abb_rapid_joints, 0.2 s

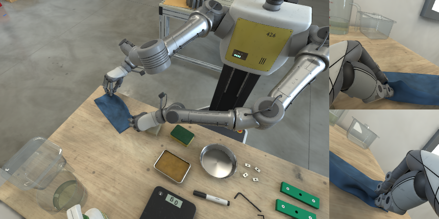R joints 89 26 134 118 -16 -96 -119, 488 -591 26, 48 -18 -86, 80 -31 51, 0, tips 17 42 135, 26 53 135, 6 54 135, -11 52 132. L joints 76 -1 -75 59 -148 21 -78, 583 -401 28, -12 -78 -61, -95 28 -16, 0, tips 17 -42 136, 18 -56 136, 7 -48 68, -11 -46 60. Torso joints 736. Camera 948 -49 759, -54 -26 -80, -44 90 1
T_ROB_R: MoveAbsJ [89.2,26.4,134.1,118.2,-15.8,-96.3,-119.5], vmax, fine, tool0;
T_ROB_R: g_MoveTo 0.0;
T_ROB_R: Set_thumb [17.1,41.9,134.8];
T_ROB_R: Set_index [26.0,52.7,135.3];
T_ROB_R: Set_middle [6.1,53.7,135.5];
T_ROB_R: Set_ring [-11.2,51.7,131.6];
T_ROB_L: MoveAbsJ [76.1,-1.5,-75.3,58.7,-148.2,20.9,-77.6], vmax, fine, tool0;
T_ROB_L: g_MoveTo 0.0;
T_ROB_L: Set_thumb [17.0,-42.0,135.6];
T_ROB_L: Set_index [18.1,-56.4,135.9];
T_ROB_L: Set_middle [6.8,-48.4,68.0];
T_ROB_L: Set_ring [-11.1,-46.3,60.1];
Set_torso [735.9];

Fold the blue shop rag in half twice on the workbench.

T_ROB_R: MoveAbsJ [89.3,26.4,134.1,118.2,-15.9,-96.3,-119.4], vmax, fine, tool0;
T_ROB_R: Set_thumb [21.7,77.7,117.2];
T_ROB_R: Set_index [19.5,34.2,126.4];
T_ROB_R: Set_middle [5.5,43.1,129.9];
T_ROB_R: Set_ring [-11.2,52.5,131.6];
T_ROB_L: MoveAbsJ [76.3,-1.6,-75.5,58.3,-147.9,20.5,-77.7], vmax, fine, tool0;
T_ROB_L: Set_thumb [22.1,-80.3,116.5];
T_ROB_L: Set_index [25.0,-20.5,116.0];
T_ROB_L: Set_middle [6.8,-48.1,67.9];
T_ROB_L: Set_ring [-11.1,-46.1,59.9];
